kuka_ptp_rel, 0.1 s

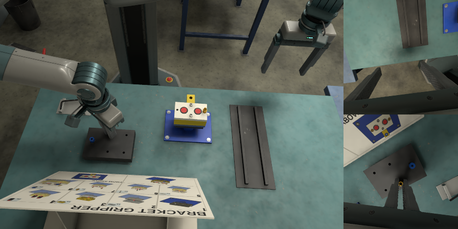R joints 96 42 -108 112 -91 75 -52, 557 -206 44, 0 0 -100, -85 -53 0, 11. L joints 94 61 -85 110 -86 97 29, 555 366 165, 0 0 -100, -34 -94 0, 112. Torso joints 708. Base. Camera 946 -146 756, -48 18 -86, 29 95 3

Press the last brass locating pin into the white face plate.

R: PTP_REL {A1 0.21, A2 0.04, A3 0.11, A4 0.07, A5 0.22, A6 0.18, A7 -0.01}
R: GRIP(0.0)
